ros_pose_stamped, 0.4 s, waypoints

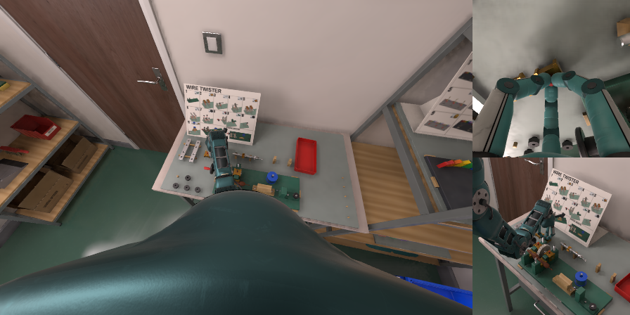R 555 145 45, -1 0 -100, -88 -48 1, 2, tips 0 -9 152, 8 5 151, -8 4 151. Base. Camera 97 5 817, 50 3 -87, 7 -100 0
pose: {position: {x: 0.5547, y: 0.1453, z: 0.0453}, orientation: {x: 0.860, y: -0.510, z: -0.002, w: 0.003}}
gripper: {position: 0.0016}
thumb: {thumb_x: 0.0000, thumb_y: -0.0092, thumb_z: 0.1515}
index: {index_x: 0.0080, index_y: 0.0046, index_z: 0.1514}
middle: {middle_x: -0.0077, middle_y: 0.0045, middle_z: 0.1513}
base: {forward: 0.0000, left: 0.0000, turn_left: 0.000}

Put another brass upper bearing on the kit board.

pose: {position: {x: 0.5549, y: 0.1455, z: 0.0424}, orientation: {x: 0.860, y: -0.510, z: -0.001, w: 0.002}}
gripper: {position: 0.0000}
thumb: {thumb_x: 0.0000, thumb_y: -0.0061, thumb_z: 0.1495}
index: {index_x: 0.0040, index_y: 0.0026, index_z: 0.1494}
middle: {middle_x: -0.0047, middle_y: 0.0015, middle_z: 0.1493}
base: {forward: 0.0000, left: -0.0001, turn_left: 0.000}
